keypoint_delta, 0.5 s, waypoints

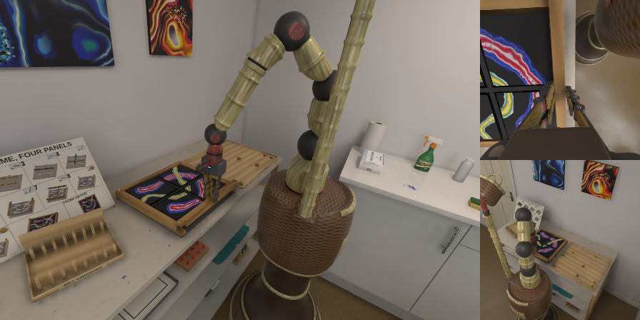R -60 576 790, 0 100 0, 86 0 -52, 23. Base. Camera 1515, 5 45 89, 99 -10 0

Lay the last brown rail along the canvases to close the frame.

R496500501510500492490500504 B500499500
